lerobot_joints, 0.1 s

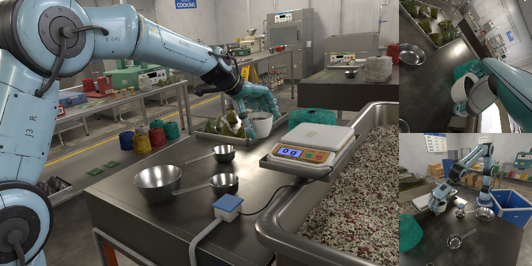R joints -51 7 15 88 -27 28 12, 746 540 175, 29 -9 -95, 61 79 11, 70, tips 18 9 148, 25 96 150, 5 98 149, -15 93 145, -33 94 130. Camera 532 -310 474, 4 94 -33, 99 -8 -12
{"j1.pos": -50.9, "j2.pos": 7.4, "j3.pos": 14.8, "j4.pos": 87.6, "j5.pos": -26.6, "j6.pos": 28.1, "j7.pos": 12.5, "grip.pos": 61, "thumb_x.pos": 18.3, "thumb_y.pos": 8.9, "thumb_z.pos": 148.1, "index_x.pos": 24.9, "index_y.pos": 95.8, "index_z.pos": 149.7, "middle_x.pos": 4.9, "middle_y.pos": 98.0, "middle_z.pos": 149.4, "ring_x.pos": -14.7, "ring_y.pos": 93.1, "ring_z.pos": 144.7, "little_x.pos": -33.0, "little_y.pos": 94.2, "little_z.pos": 130.0}

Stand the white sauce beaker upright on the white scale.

{"j1.pos": -49.9, "j2.pos": 8.0, "j3.pos": 11.6, "j4.pos": 84.4, "j5.pos": -21.2, "j6.pos": 33.0, "j7.pos": 5.9, "grip.pos": 49, "thumb_x.pos": 18.2, "thumb_y.pos": 13.0, "thumb_z.pos": 148.2, "index_x.pos": 24.7, "index_y.pos": 93.0, "index_z.pos": 149.5, "middle_x.pos": 5.0, "middle_y.pos": 97.1, "middle_z.pos": 149.2, "ring_x.pos": -14.6, "ring_y.pos": 93.4, "ring_z.pos": 144.7, "little_x.pos": -32.9, "little_y.pos": 94.8, "little_z.pos": 130.0}
